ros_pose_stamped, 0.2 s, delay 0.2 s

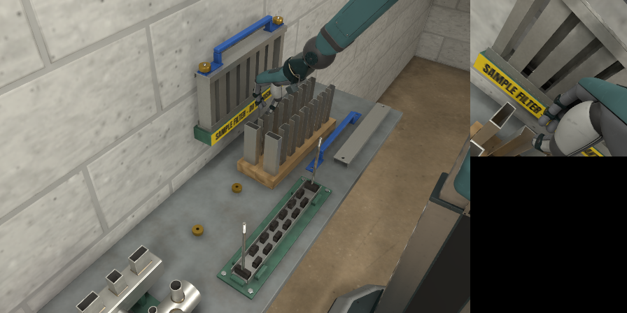R 47 -599 204, 0 -7 -100, -5 -100 7, 14, tips 15 32 124, 21 61 126, 4 61 125. Base. Camera 833 -129 844, -60 -44 -67, -59 81 0
pose: {position: {x: 0.0465, y: -0.5988, z: 0.2035}, orientation: {x: 0.999, y: -0.024, z: -0.001, w: 0.033}}
gripper: {position: 0.0136}
thumb: {thumb_x: 0.0153, thumb_y: 0.0323, thumb_z: 0.1241}
index: {index_x: 0.0208, index_y: 0.0607, index_z: 0.1257}
middle: {middle_x: 0.0040, middle_y: 0.0613, middle_z: 0.1253}
base: {forward: 0.0000, left: 0.0000, turn_left: 0.000}

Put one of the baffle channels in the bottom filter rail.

pose: {position: {x: 0.0497, y: -0.6090, z: 0.1783}, orientation: {x: 0.999, y: -0.020, z: 0.000, w: 0.033}}
gripper: {position: 0.0139}
thumb: {thumb_x: 0.0153, thumb_y: 0.0325, thumb_z: 0.1243}
index: {index_x: 0.0208, index_y: 0.0609, index_z: 0.1257}
middle: {middle_x: 0.0040, middle_y: 0.0613, middle_z: 0.1255}
base: {forward: -0.0001, left: 0.0000, turn_left: 0.000}
